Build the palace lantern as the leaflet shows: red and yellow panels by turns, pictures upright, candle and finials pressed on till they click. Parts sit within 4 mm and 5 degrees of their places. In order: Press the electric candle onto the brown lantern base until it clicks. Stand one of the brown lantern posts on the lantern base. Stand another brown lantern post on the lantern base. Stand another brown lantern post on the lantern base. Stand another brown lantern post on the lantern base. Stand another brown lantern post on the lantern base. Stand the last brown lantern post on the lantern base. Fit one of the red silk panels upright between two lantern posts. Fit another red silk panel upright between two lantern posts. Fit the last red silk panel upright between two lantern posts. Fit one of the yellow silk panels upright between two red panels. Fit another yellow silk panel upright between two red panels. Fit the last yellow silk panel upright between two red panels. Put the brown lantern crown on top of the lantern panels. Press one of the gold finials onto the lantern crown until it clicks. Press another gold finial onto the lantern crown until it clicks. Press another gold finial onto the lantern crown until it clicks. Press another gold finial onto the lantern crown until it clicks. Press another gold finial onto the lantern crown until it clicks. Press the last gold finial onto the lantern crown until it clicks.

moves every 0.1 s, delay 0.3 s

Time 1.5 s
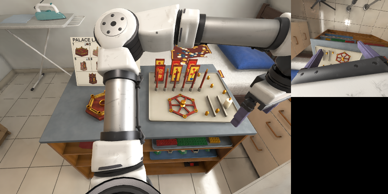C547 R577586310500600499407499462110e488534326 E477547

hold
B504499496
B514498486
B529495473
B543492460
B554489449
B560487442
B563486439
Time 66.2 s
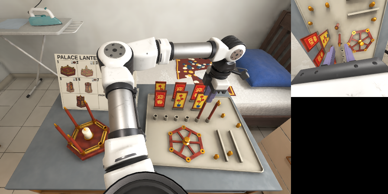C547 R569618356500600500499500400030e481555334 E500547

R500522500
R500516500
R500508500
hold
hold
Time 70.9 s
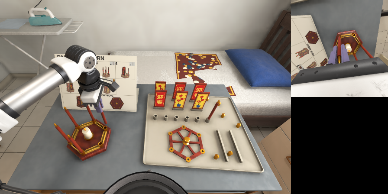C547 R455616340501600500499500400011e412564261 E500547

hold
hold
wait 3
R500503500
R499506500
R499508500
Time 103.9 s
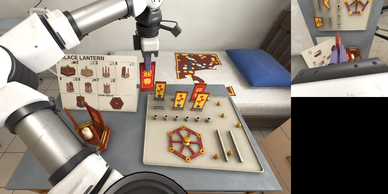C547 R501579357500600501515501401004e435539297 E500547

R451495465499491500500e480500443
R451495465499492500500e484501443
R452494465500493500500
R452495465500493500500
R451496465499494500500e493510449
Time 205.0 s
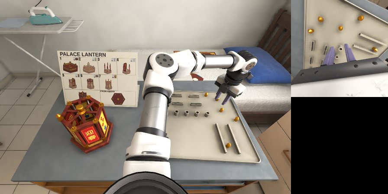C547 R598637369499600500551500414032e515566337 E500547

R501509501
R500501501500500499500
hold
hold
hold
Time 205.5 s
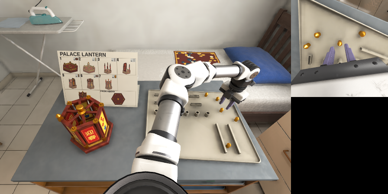C547 R607649371499600500551500414032e525574335 E500547

hold
R500512500
R500523500
R500527500
R500520500
R500511500
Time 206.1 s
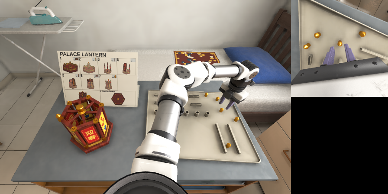C547 R607650371500600500551500414032e525574335 E500547

R500504500
hold
R500500500500500500468
hold
hold
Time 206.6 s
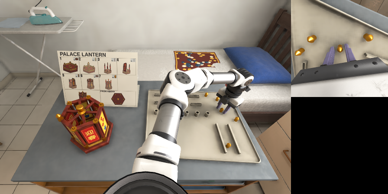C547 R607659371500600500551500414032e526579335 E500547

hold
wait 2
R500498500
R497487499
R491475499
R476468498
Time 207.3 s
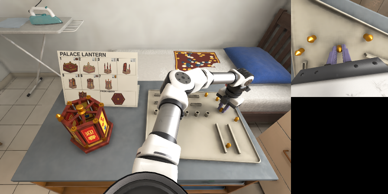C547 R607659371500600500551500414017e526579335 E500547

R460470496500500500500
R449475494
R446480493
R449485494
R457488495
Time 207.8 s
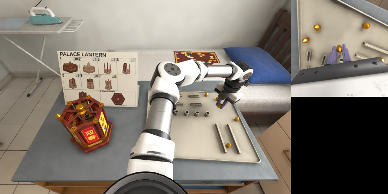C547 R598648370500600500551500414017e515571337 E500547

R474493497
R490497499
hold
hold
R484496498
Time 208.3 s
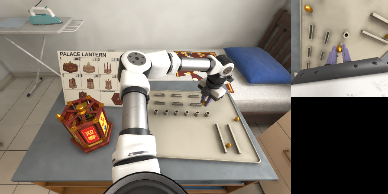C547 R576640367501600500551500414017e492563337 E500547

R466491496
R451486495
R446484494
R443484494
R443484493
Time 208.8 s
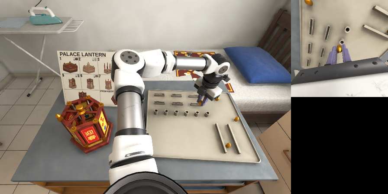C547 R569638367500600500551500414017e485561336 E500547

R442484493
R443484493
R443484493500500501500
R443484493
R442484493
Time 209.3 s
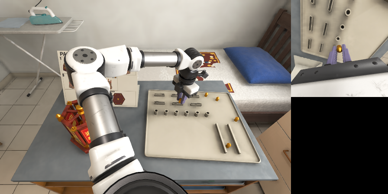C547 R541630364501600500551500414017e460554326 E500547

R442484494
R443484493
R443483493
R443484493
R443484494
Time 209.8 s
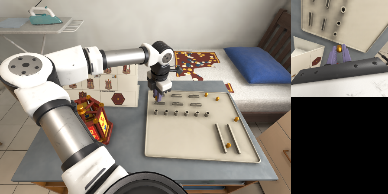C547 R515623361500600501551500414017e439549308 E500547

R443484494
R442484493
R443484493
R443484493499500501500
R443483493
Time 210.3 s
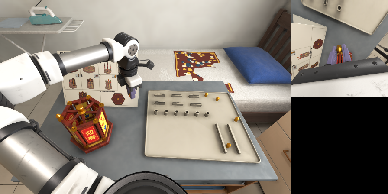C547 R484613357501600501551500414017e425547288 E500547

R443483493
R443484493
R443485493
R443488493
R444493493
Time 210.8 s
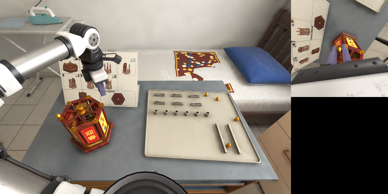C547 R457606354500600500551500414017e419547271 E500547

R451505494
R462515495
R479523498
R491524499
R498517500
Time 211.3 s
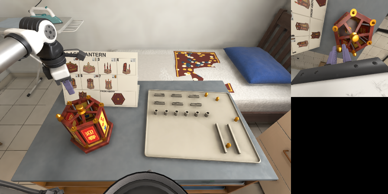C547 R427601351500600500551500414017e416549261 E500547

R500507500
hold
hold
hold
R500504499500500499500
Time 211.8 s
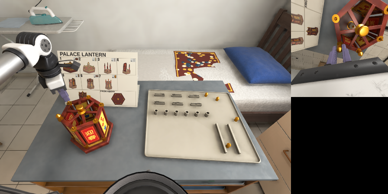C547 R421610350500600500551500414017e414553260 E500547

R500508498
R500511499
R500511500499500500500
R500511500
R500510500
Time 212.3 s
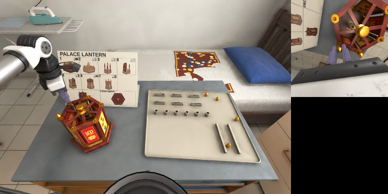C547 R421612350501600500551500414017e414554259 E500547

R500507500
hold
hold
hold
hold
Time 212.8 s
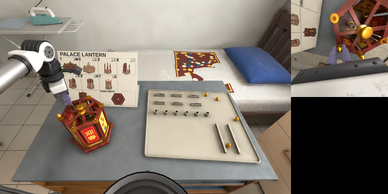C547 R421615350501600499551499414017e414556260 E500547

R500501500
R500497500
hold
R500497499
R500499499501500500500
hold
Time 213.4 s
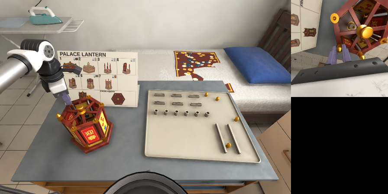C547 R421614350501600499551499414017e414556260 E500547

hold
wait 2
R500502501
R500503501500500500515
R500503500
hold
